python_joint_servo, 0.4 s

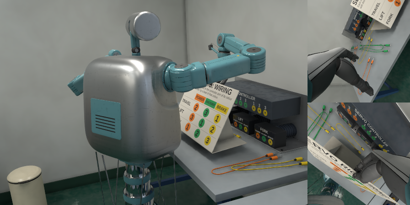R joints 106 44 -83 99 108 -103 90, 421 -171 312, -61 37 -70, 59 -36 -72, 0, tips 15 36 124, 21 48 124, 4 51 123. L joints 21 66 10 119 81 -83 -24, 438 381 262, 18 17 -97, -68 73 0, 96, tips 15 12 123, 21 -106 124, 4 -106 125. Torso joints 319. Base. Camera -916 -920 653, 73 63 -26, 63 -77 -7
right.servo_j([1.848, 0.761, -1.445, 1.722, 1.882, -1.791, 1.565])
right.gripper.move(0.000)
right.move_thumb(0.015, 0.036, 0.124)
right.move_index(0.021, 0.048, 0.124)
right.move_middle(0.004, 0.051, 0.123)
left.servo_j([0.358, 1.160, 0.171, 2.079, 1.414, -1.442, -0.426])
left.gripper.move(0.096)
left.move_thumb(0.015, 0.012, 0.123)
left.move_index(0.021, -0.106, 0.124)
left.move_middle(0.004, -0.106, 0.125)
torso.move(0.319)
base.move(0.000, 0.000, 0.000)

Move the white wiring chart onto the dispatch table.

right.servo_j([1.885, 0.744, -1.421, 1.683, 1.918, -1.840, 1.564])
right.move_thumb(0.019, 0.065, 0.111)
right.move_index(0.019, 0.030, 0.114)
right.move_middle(0.004, 0.045, 0.120)
